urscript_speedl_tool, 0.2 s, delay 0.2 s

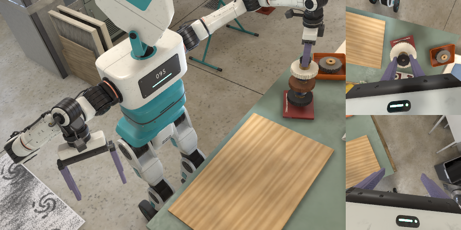R -345 827 520, 11 94 -32, -95 0 -32, 128. L 397 899 1073, 0 100 0, 35 0 94, 42. Camera 1166, -11 72 68, 99 15 0

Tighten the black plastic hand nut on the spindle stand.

speedl(in_tool([0.000, 0.000, 0.000, 0.00, 0.00, 0.00]), a=5) # right
rq_move(0) # right
speedl(in_tool([0.000, 0.000, 0.000, 0.00, 0.00, 0.39]), a=5) # left
rq_move(192) # left
